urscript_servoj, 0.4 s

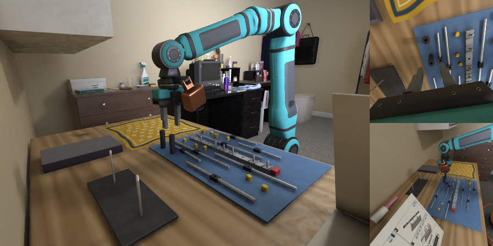R joints 23 4 105 0 71 -99, 634 -240 119, 0 0 -100, -97 24 0, 40. Base. Camera 1112 200 303, -75 -60 -27, -62 79 -3
servoj([0.3977, 0.0668, 1.8340, 0.0030, 1.2378, -1.7296])
rq_move(162)
set_base([0.000, 0.000, 0.0000])

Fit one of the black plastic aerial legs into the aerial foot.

servoj([0.3977, 0.0692, 1.8543, 0.0006, 1.2152, -1.7280])
set_base([0.000, 0.000, -0.0004])
